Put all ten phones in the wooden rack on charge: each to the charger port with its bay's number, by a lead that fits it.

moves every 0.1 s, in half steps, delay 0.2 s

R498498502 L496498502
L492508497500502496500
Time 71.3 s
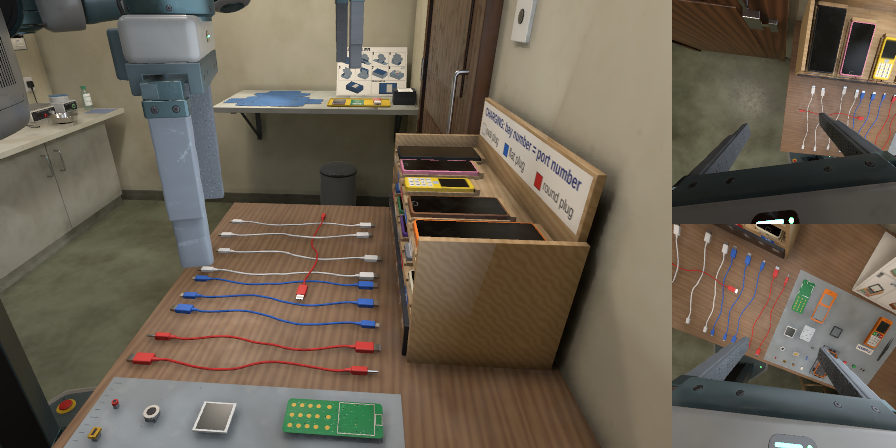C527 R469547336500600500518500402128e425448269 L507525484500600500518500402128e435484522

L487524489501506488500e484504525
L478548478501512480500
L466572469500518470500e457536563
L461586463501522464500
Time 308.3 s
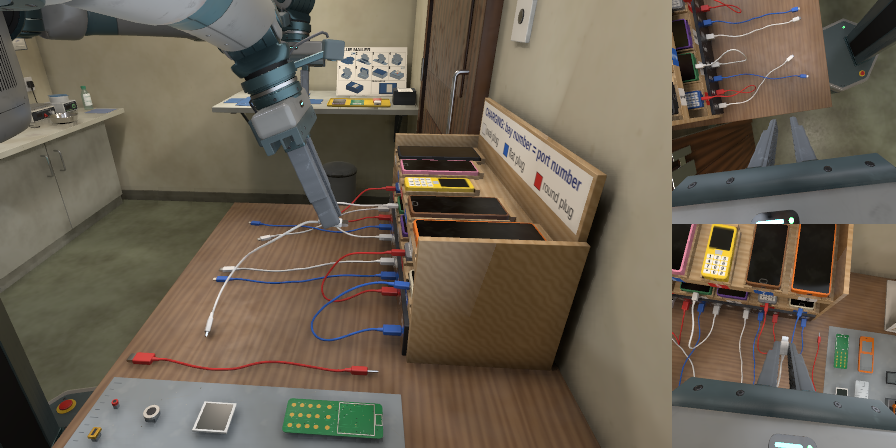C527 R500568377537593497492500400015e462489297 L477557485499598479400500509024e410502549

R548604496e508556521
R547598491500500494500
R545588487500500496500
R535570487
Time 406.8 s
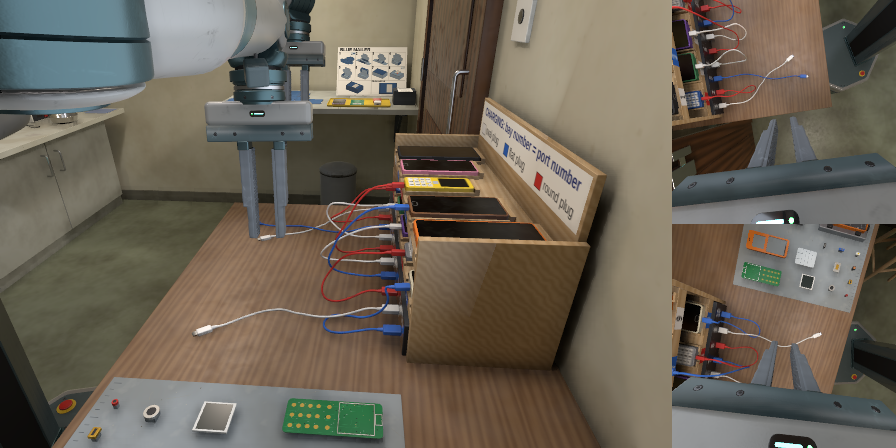C527 R476570373500598482400501502024e464499301 L477557485499598479400500509024e410501549

R457538489500548500500
R457540487502550500500
R457538487502550500500
R459540487500550500500
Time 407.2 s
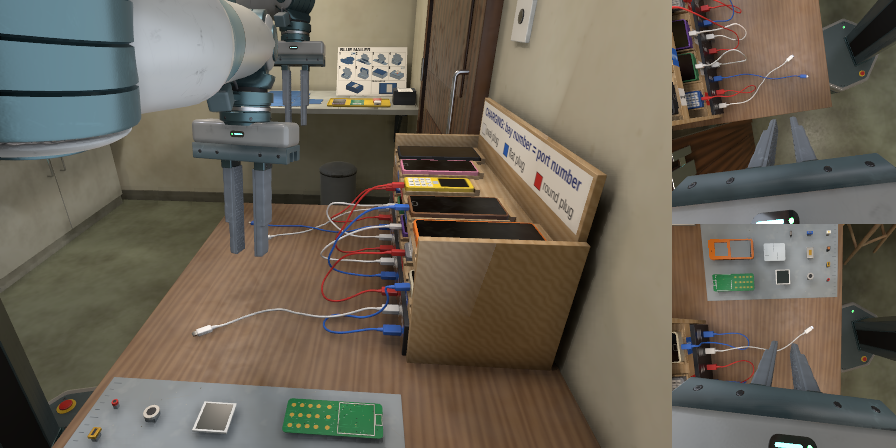C527 R469576371496598483404501528024e463503298 L477557485499598479400500509024e410501549

R459544489500548502500
R463550491500548502500
R462556493500548500500e485534485
R462558495500550500500
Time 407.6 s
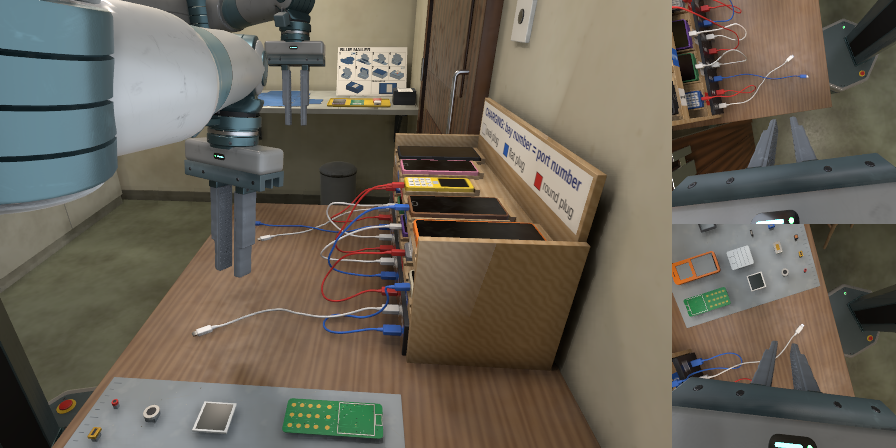C527 R463583369491598485415500553024e460508295 L477557485499598479400500509024e410501549

R462560495500550500500
R464560495500546500500
R468556496500542500500
R474548496500534498500
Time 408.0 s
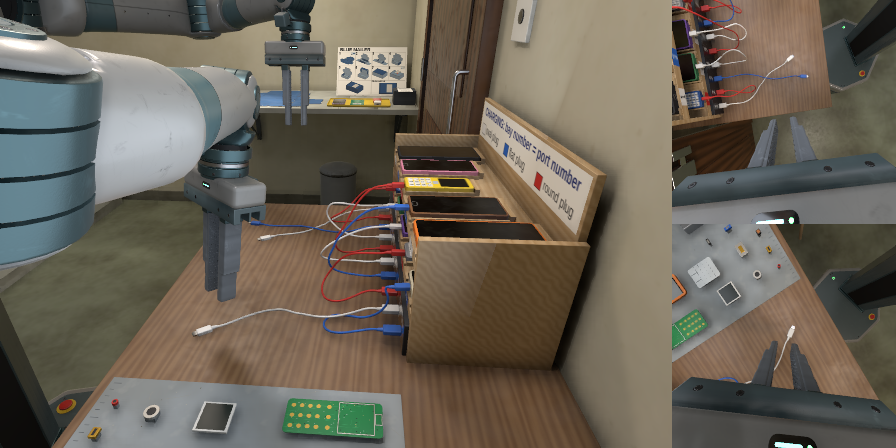C527 R458592369487598488432500573024e458514293 L477557485499598479400500509024e410501549

R480538497500528498500
hold
R492512497
R496502498502504500500
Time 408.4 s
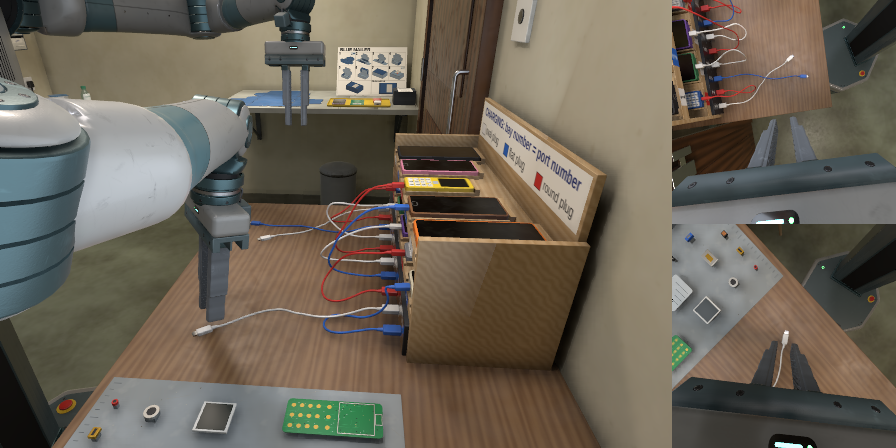C527 R454600368486598490447501585024e455519291 L477557485499598479400500509024e410501549

hold
hold
R498498500500500500500
R498500500
